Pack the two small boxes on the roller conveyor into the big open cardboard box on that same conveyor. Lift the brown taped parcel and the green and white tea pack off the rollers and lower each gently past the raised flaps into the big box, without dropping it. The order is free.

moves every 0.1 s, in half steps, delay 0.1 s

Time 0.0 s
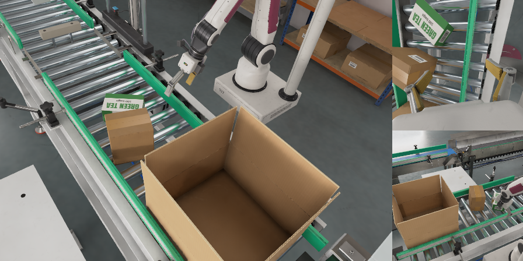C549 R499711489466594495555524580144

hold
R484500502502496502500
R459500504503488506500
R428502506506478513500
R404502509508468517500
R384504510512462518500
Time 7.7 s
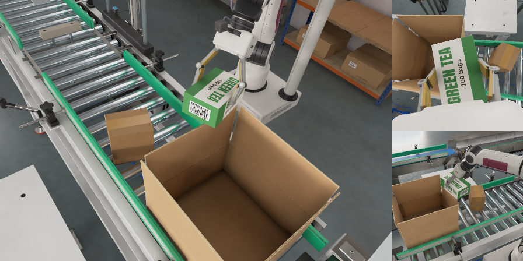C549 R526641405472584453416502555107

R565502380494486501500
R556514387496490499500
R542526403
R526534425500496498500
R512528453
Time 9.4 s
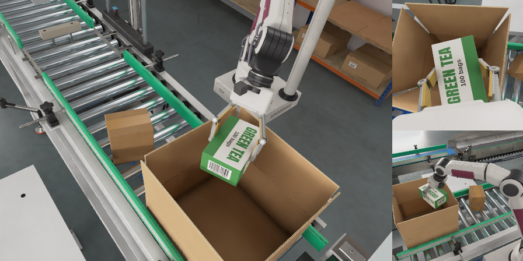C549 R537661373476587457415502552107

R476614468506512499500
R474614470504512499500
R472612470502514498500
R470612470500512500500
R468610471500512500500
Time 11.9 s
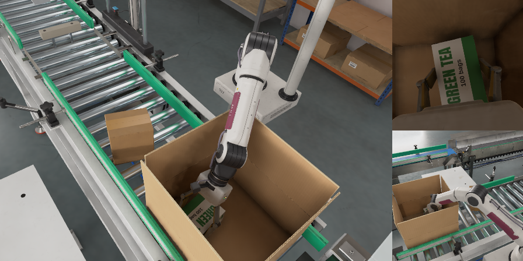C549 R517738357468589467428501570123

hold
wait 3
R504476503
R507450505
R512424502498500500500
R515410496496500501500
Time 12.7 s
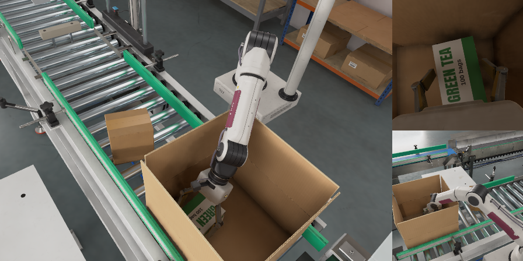C549 R518735357468589467428501570128

R518394488494498503500
R519380482489496505500
R519370480487496506500
R518366484485496506500
R518364488485496506500
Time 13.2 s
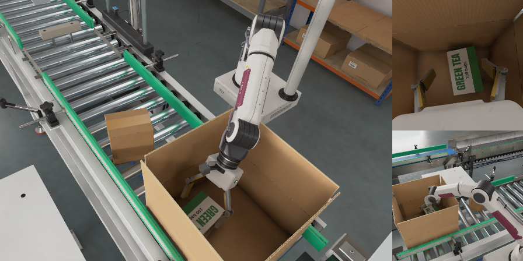C549 R521712355467586461427503568128

R515364494485498506500
R510362497487498506500
R506362503487498506500
R498364512487500504500
R493366523487502504516
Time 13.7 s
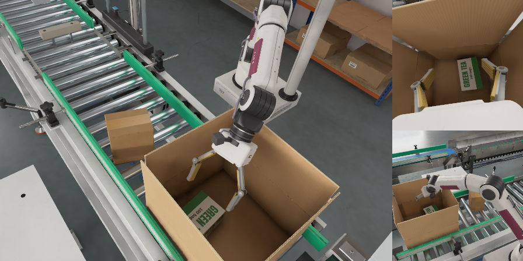C549 R524683354464580452426507566128

R481372536490504503500
R471378551492504503500
R461394567494508501500
R450410582494510501500
R437438594496514499500
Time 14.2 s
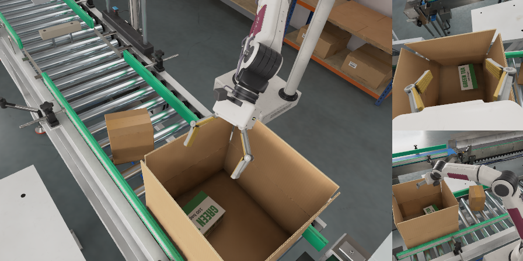C549 R520657362461575447427510568144

R428462601496516499500
R421484604498518498500
R421498606498520498500
R419512608500520498500
R419522608500520500500
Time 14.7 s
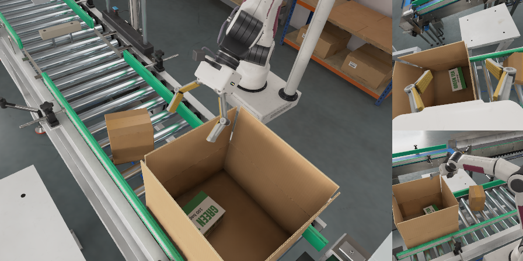C549 R505649383456574449435513575144

R421532606502522500500
R423542605502522502500
R425556603504522503500
R428568601506520503500
R432578596508520503500
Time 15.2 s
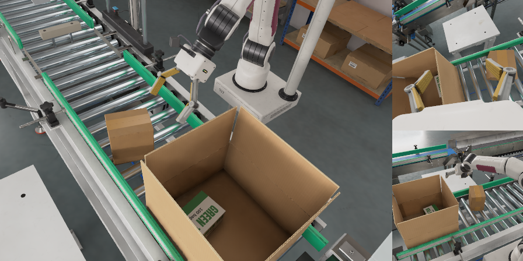C549 R489656405449574456447513584144

R437586590508518503500
R442592585508518503500
R446594583508516503500
R451596580510516501500
R451596578510516501500
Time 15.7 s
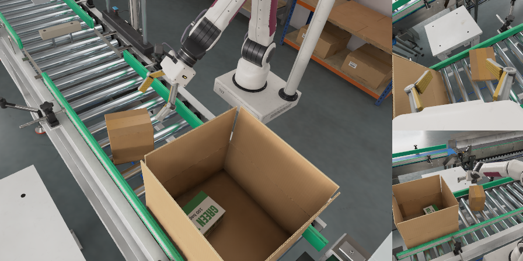C549 R475674424442574467458508590144

R454594572510514501500
R457590567508512501500
R464576556506510501500
R474560543506508499500
R486536526
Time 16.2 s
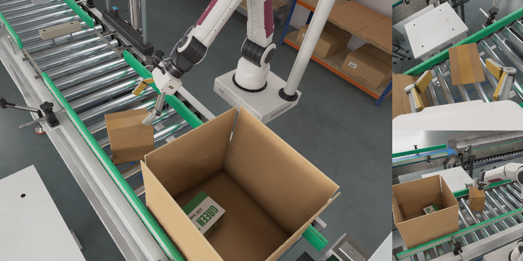C549 R465693439439576477467502594144

R492518511
R497506504
hold
hold
hold
R488518496
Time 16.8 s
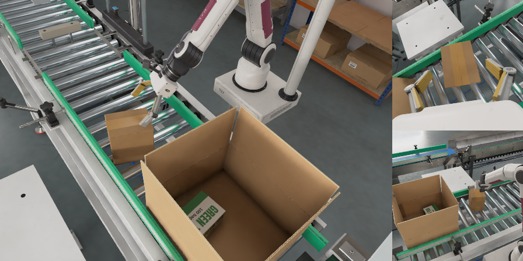C549 R464698442439576479469501595144

R475538493500500502500
R465560489
R463570487498498502500
R465570489
R469564492
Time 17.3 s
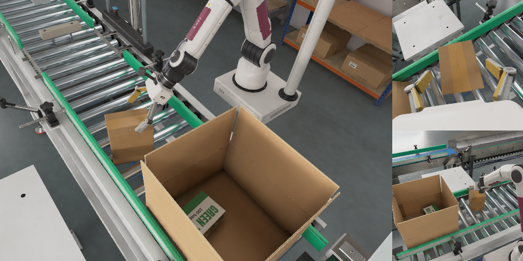C549 R459706440438576479469500595144

R475552493500500500500
R481540493
R489524494
R494512497
hold
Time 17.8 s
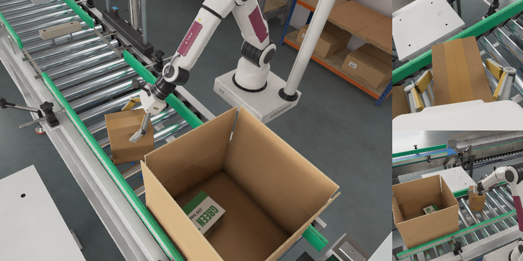C549 R454717439439576479468501595144

R500500500500500500468
hold
hold
hold
hold
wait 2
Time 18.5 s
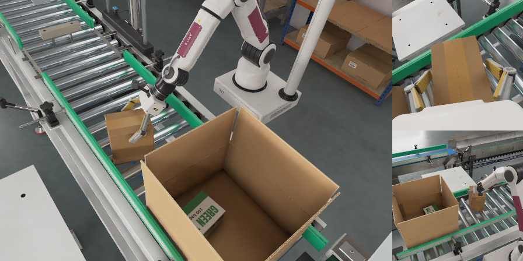C549 R453717439439576479468501595144

hold
hold
R500502500
R500502500500500500493
R500502500500500500504
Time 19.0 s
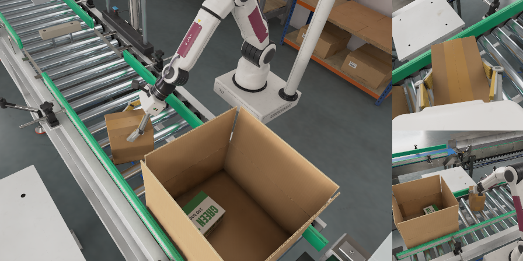C549 R453717439439576479468501595118

hold
hold
hold
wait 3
R500488500
R500472500
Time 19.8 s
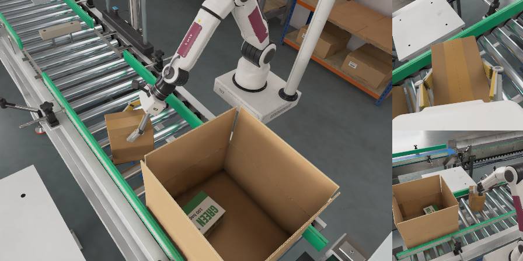C549 R453717439439576479468501595118

R502446498500496500500
R508426499500492502500
R520424503497482504500
R531434508497472506500
R541452512497464506500
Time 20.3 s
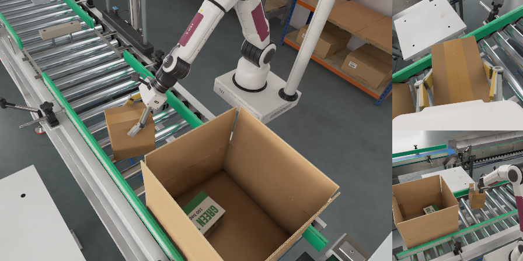C549 R455707439439576476464501593118

R545464512497460504500
R549466509498458502500
R550460507500456502500
R544456502500460500500
R538454501502466500500
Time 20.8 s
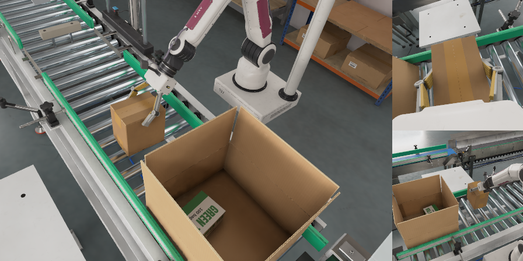C549 R464699441447573458439501579118

R533452498502472498500
R533442498502472498500
R535424493502470498500
R538408487502468498500
R543390482502468500500
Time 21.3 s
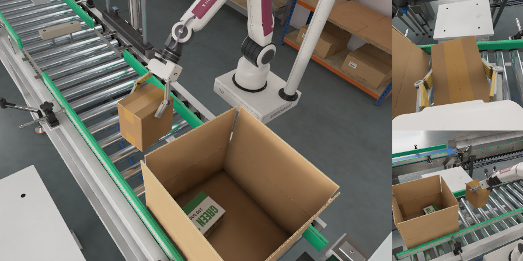C549 R471688440459574448422501563118

R543378478502470500500
R544370474502472500500
R545368470500474500500
R545368468500476502500
R545370466498476502500
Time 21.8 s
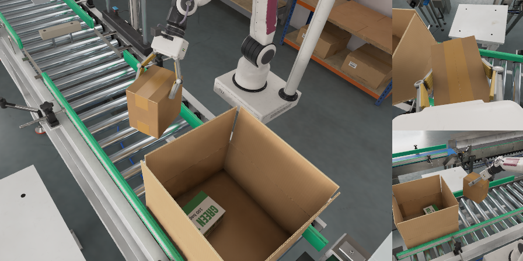C549 R479667436471577443411501546118

R545370464498478502500
R546370462498478502500
R550372456498478502500
R555378451496476501500
R565390438496474501500
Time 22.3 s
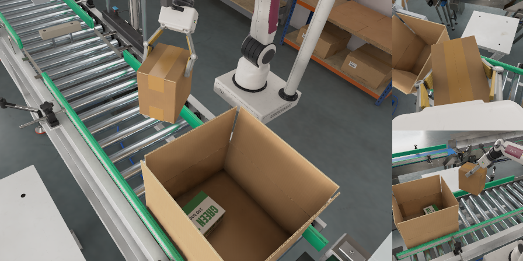C549 R490638429481577439405500530118

R573402427496472501500
R582422416496472501500
R591440411498470500500
R596460406498470500500
R594476404498470500500
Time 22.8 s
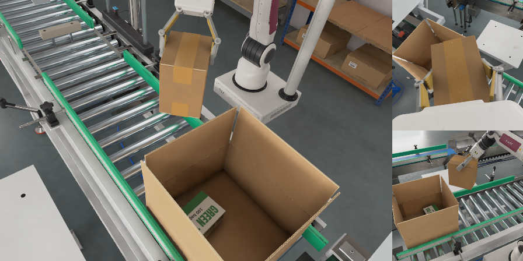C549 R505620414493577436401500511118

R592488402498470500500
R594496402498470498500
R594504402498470498500
R592514404498470500500
R587526407498472500500
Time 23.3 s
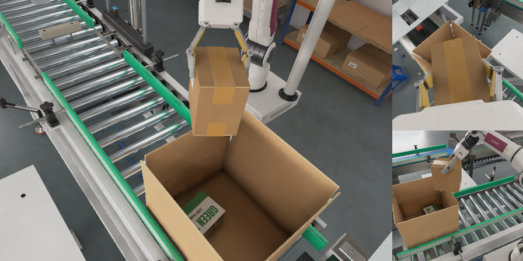C549 R525617393507577436401501489118

R581534412498472500500
R569540425498476500500
R555540439498480500500
R536530460
R517516480
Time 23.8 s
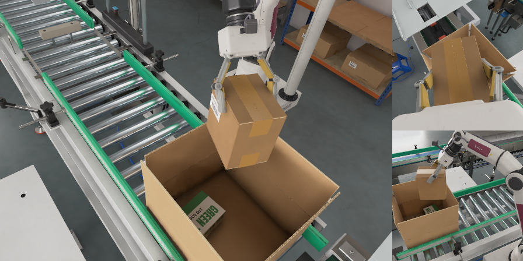C549 R541625376519576438404500471118

R505504495500498500500
hold
hold
R510520489500494498500
R519546476500488498500
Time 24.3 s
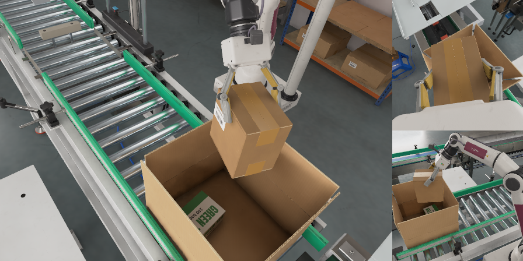C549 R543627373521576438405500468118

R531578462500482498500
R538594455500478500500
R543602451500476500500
R543604453500476500500
R544608456500478500500
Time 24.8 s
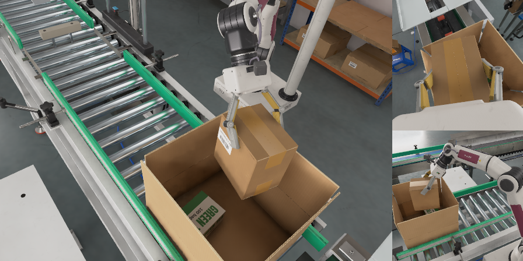C549 R550643365529576441410501456118

R542612459500480500500
R540616461502482500500
R535618464502482500500
R531618466500486500500
R526618469500488500500
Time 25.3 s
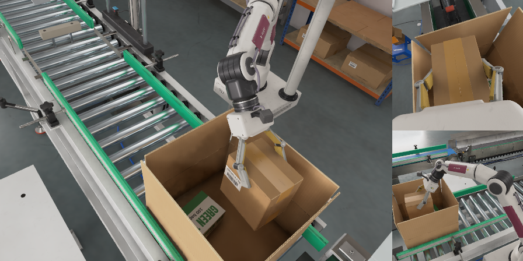C549 R559667356537576447418501443118

R524618473500490498500
R521618479502492498500
R519616482
R518612486
R514600490
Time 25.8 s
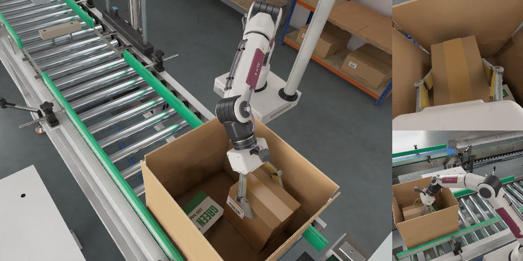C549 R564693350542575449422501437118

R509584491
R505568495500500502500
R503556496
R500544500
R498534500
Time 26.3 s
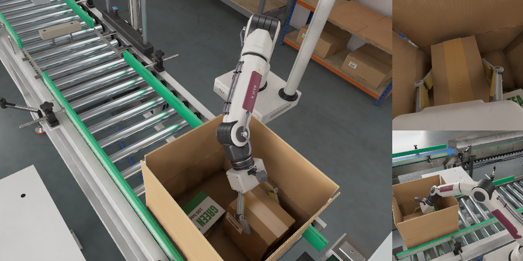C549 R566711348541576449422500437118

R498520502
hold
hold
hold
R500510502500498500520
hold
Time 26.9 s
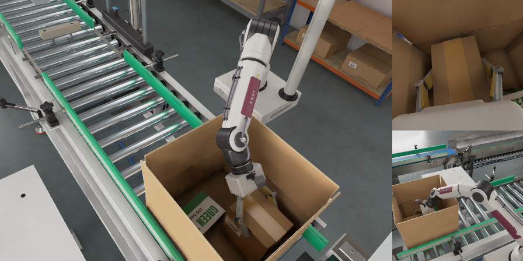C549 R566715348541576449422501438118

hold
R497508504
hold
R500502502500500500500
hold
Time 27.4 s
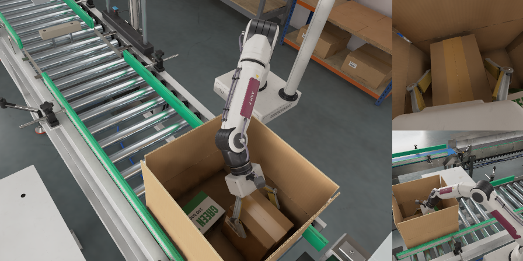C549 R566716348542576450422501437138

hold
R497478504
R493452509
R485424510
R477408509
R469394504
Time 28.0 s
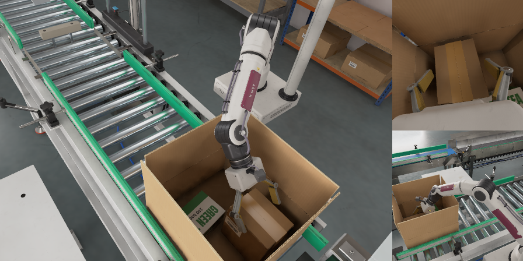C549 R564708349541576449422501437138

R466382501
R467374502500502500500
R475368503
R487368508502502500500
R498368514504500501500
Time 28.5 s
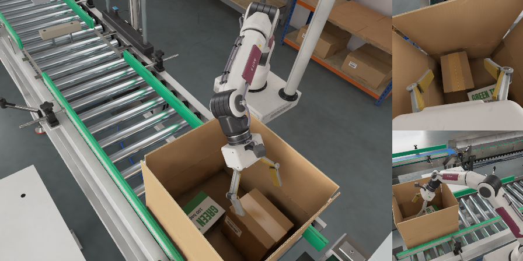C549 R558682350541576449422501438138

R515370526506500503500
R532378535505500505500
R547392543505500505500
R555410544507498505500
R551430541507498505500
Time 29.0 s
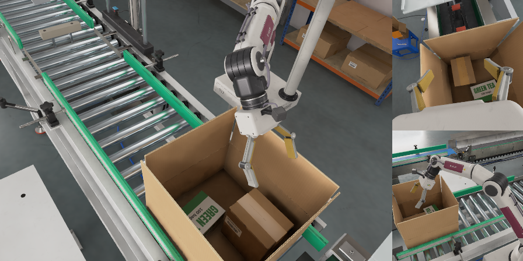C549 R563657356539578452421501438138

R543448536507498505500
R527468524
hold
hold
R502500500500498500500
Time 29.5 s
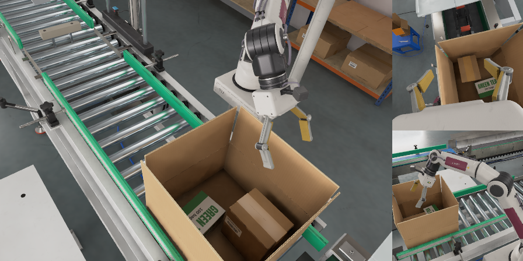C549 R570648362537581455422501438138

hold
hold
hold
hold
hold
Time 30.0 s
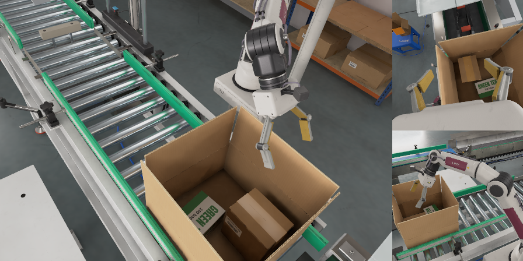C549 R570648362537581455422501437138

hold
hold
hold
hold
hold
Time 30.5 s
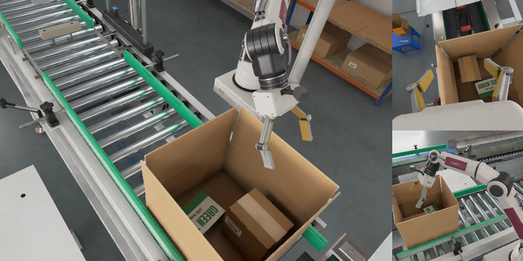C549 R570648362537581455422501437138

done
